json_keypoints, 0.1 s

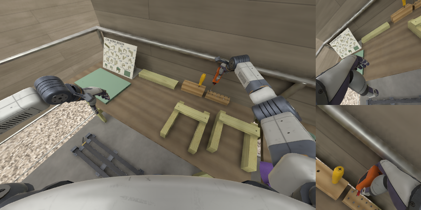R 780 -444 196, 12 6 -99, 93 -36 9, 37, tips 13 14 127, 21 67 129, 2 66 125, -10 43 56, -21 42 51. L 468 291 249, 0 0 -100, -97 26 0, 82, tips 15 2 125, 21 -95 126, 4 -95 126, -12 -95 122, -28 -94 107. Base. Head 0 52. Camera 126 0 684, 62 0 -79, 0 -100 0
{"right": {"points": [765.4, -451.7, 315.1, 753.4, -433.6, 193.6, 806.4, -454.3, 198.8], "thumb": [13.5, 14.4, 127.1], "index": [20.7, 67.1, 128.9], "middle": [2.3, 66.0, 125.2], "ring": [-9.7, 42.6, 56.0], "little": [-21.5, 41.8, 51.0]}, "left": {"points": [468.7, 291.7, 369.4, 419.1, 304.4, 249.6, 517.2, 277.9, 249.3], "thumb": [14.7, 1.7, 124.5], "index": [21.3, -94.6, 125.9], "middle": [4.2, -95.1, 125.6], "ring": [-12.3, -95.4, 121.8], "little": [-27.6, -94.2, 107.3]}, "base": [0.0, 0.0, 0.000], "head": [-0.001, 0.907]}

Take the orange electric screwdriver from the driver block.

{"right": {"points": [769.2, -456.2, 331.0, 763.4, -439.1, 210.6, 802.2, -454.3, 213.8], "thumb": [13.4, 36.0, 124.9], "index": [20.4, 57.4, 127.3], "middle": [4.3, 50.5, 116.7], "ring": [-9.8, 42.7, 55.8], "little": [-21.5, 41.2, 50.8]}, "left": {"points": [468.3, 291.5, 369.8, 418.7, 304.2, 249.9, 516.8, 277.7, 249.6], "index": [21.3, -94.7, 125.9], "middle": [4.2, -95.3, 125.6], "ring": [-12.3, -95.6, 121.8], "little": [-28.0, -96.3, 106.3]}, "base": [0.1, 0.1, 0.000], "head": [-0.003, 0.907]}
